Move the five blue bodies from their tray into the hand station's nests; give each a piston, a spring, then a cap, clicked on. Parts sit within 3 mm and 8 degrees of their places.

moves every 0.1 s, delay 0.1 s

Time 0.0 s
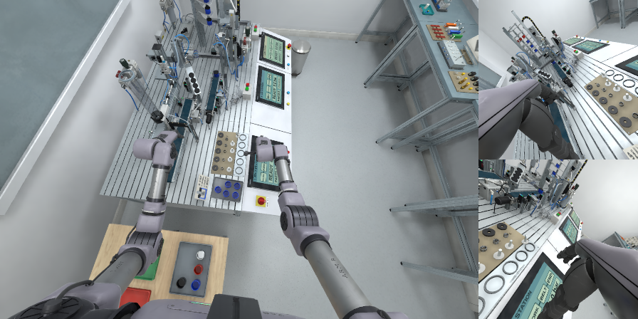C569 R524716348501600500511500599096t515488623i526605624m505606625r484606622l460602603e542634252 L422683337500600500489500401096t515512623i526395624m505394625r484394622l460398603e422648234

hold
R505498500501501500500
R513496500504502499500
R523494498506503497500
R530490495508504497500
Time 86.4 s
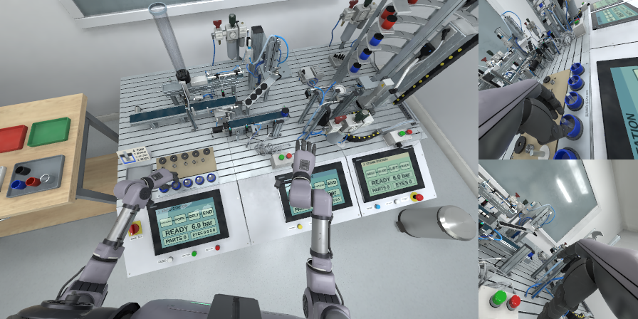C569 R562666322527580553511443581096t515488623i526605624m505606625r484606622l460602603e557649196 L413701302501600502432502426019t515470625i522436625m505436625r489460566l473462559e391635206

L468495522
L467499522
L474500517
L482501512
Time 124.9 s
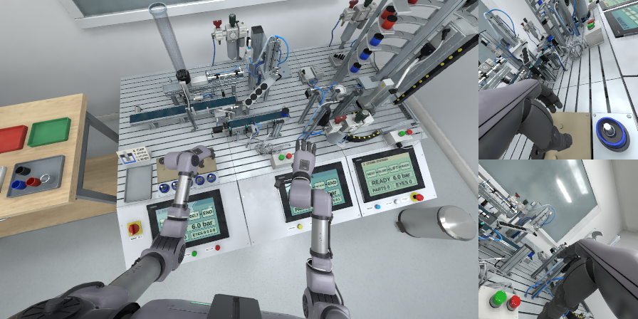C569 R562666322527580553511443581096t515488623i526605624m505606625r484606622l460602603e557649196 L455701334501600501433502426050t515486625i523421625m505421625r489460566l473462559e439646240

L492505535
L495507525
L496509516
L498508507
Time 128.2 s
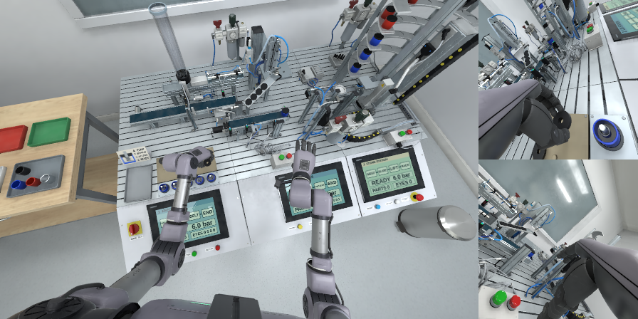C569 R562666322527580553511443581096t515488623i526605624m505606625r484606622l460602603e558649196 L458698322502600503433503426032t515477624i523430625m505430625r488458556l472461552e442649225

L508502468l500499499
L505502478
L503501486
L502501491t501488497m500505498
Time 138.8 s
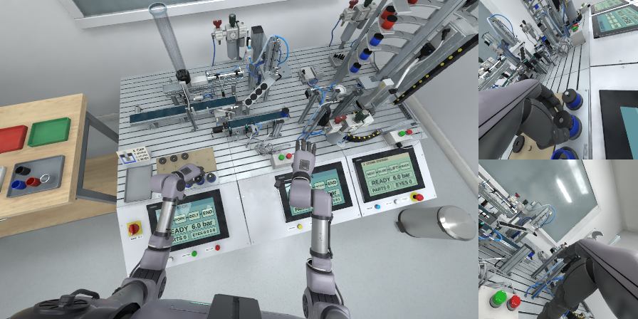C569 R562666322527580553511443581096t515488623i526605624m505606625r484606622l460602603e557649196 L445705307502600502433502426031t515476624i523430625m505430625r488457555l472460551e428649210

L500506500
L500504500
L500503500
L500504499t502486497
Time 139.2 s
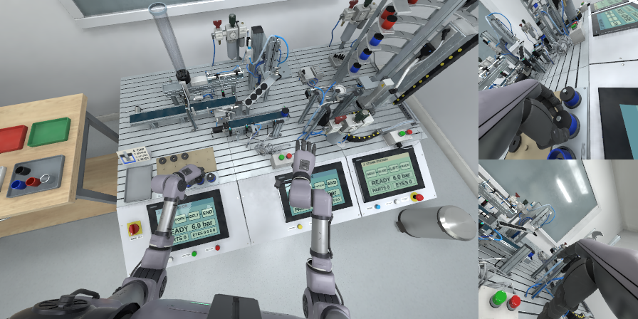C569 R562666322527580553511443581096t515488623i526605624m505606625r484606622l460602603e557649196 L445707307502600502433502426031t515476624i523430625m505431625r488457555l472460551e429649210

hold
hold
L500499499
L500496499
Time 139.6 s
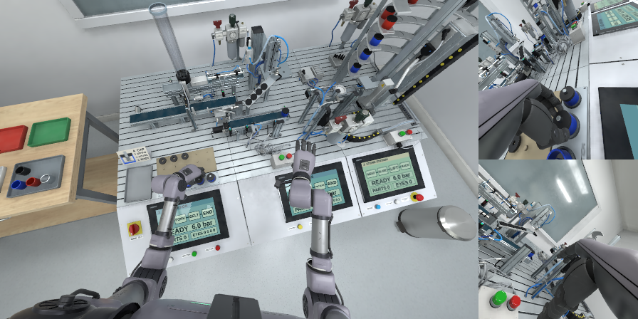C569 R562666322527580553511443581096t515488623i526605624m505606625r484606622l460602603e557649196 L446707307502600502433502426031t515476624i523430625m505431625r488457555l472460551e429649210

L499496499
L499497500
hold
hold
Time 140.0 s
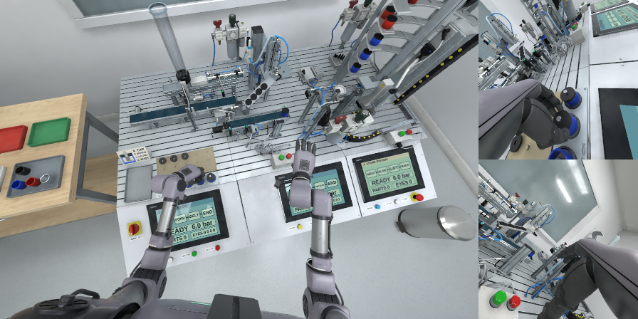C569 R562666322527580553511443581096t515488623i526605624m505606625r484606622l460602603e557649196 L445706307502600502433502426031t515476624i523430625m505431625r488457555l472460551e428649210

hold
L500501500
L500503500t502489498i499506499m500504499
L500504500t501496500i500502500m500501500
L500504500t500501500i500499500m500499500
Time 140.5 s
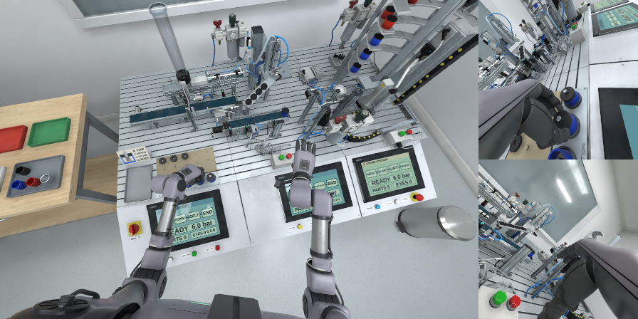C569 R562666322527580553511443581096t515488623i526605624m505606625r484606622l460602603e557649196 L445707307502600502433502426032t516477625i523429625m505430625r488457555l472460551e429649210

hold
Lt500501500i500499500m500499500
Li500499500m500499500
Lt500503500i500497500m500497500
Lt500506500i501494500m500493500r500501503l500501502
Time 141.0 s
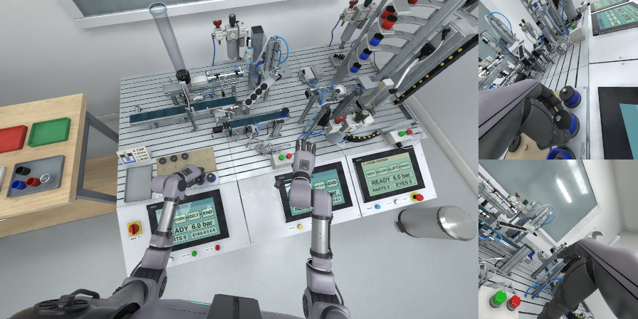C569 R562666322527580553511443581096t515488623i526605624m505606625r484606622l460602603e557649196 L445707307501600502433502426037t515479625i523427625m505428625r488457555l472460551e429649210

Li500495500r500501505l500501504
Lm500497500r500501505l500501504
L500498500t500501500i500501500r500501505l500501505
L500492500t500502500i500498500m500498501r500501505l500501504
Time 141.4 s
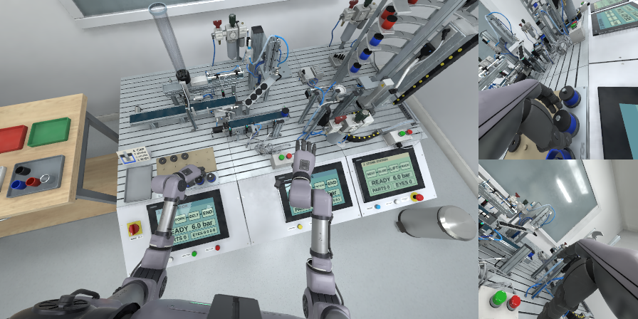C569 R562666322527580553511443581096t515488623i526605624m505606625r484606622l460602603e557649196 L445707307502600502433502426047t515484625i523422625m505422625r488458561l473461556e429649210

L499487502i500498500r500502504l500501503
L492487511m500499500r500501503l500501502
L485490522
L478494533
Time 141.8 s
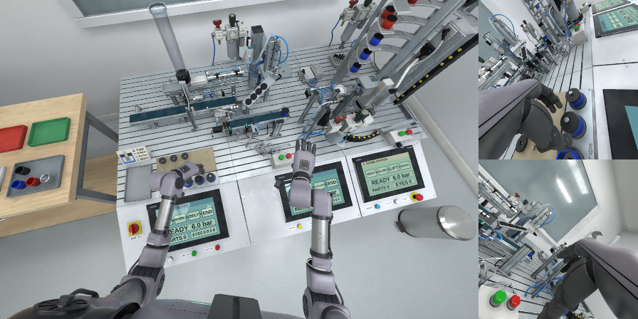C569 R562666322527580553511443581096t515488623i526605624m505606625r484606622l460602603e557649196 L442702312501600502433502426050t515486625i523421625m505421625r489460566l473463559e425649215

L473497540
L472499543
L471500543
L474502539
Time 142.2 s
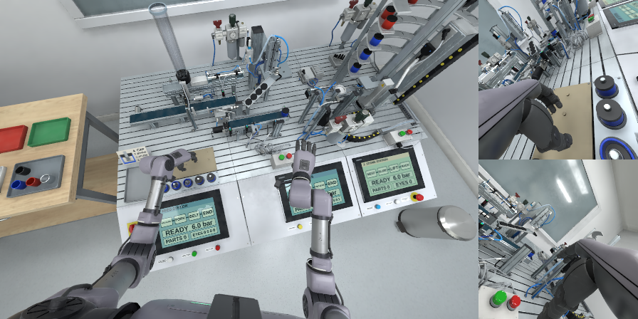C569 R562666322527580553511443581096t515488623i526605624m505606625r484606622l460602603e557649196 L431701330502600501433502426050t515486625i523421625m505421625r489460566l473463559e417645233

L477504534501500500500
L484507525
L488509517
L494508509
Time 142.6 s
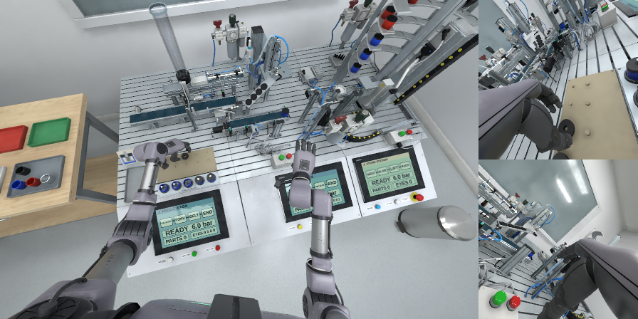C569 R562666322527580553511443581096t515488623i526605624m505606625r484606622l460602603e557649196 L423704341502600502433503426050t515486625i523421625m505421625r489460566l473463559e416640247

L498506503
L500504500
L500502500
hold
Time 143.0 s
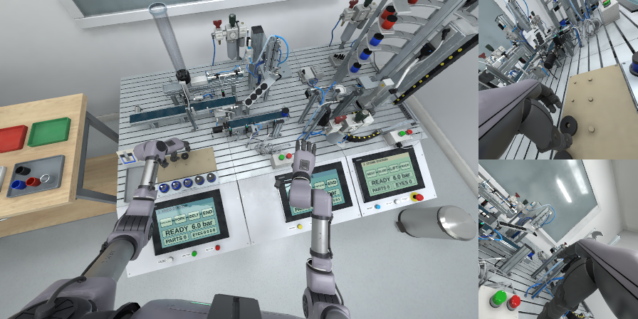C569 R562666322527580553511443581096t515488623i526605624m505606625r484606622l460602603e557649196 L422706342502600502433503426050t515486625i523421625m505421625r489460566l473463559e416640248

hold
hold
L500507500
L499513500
L499514500
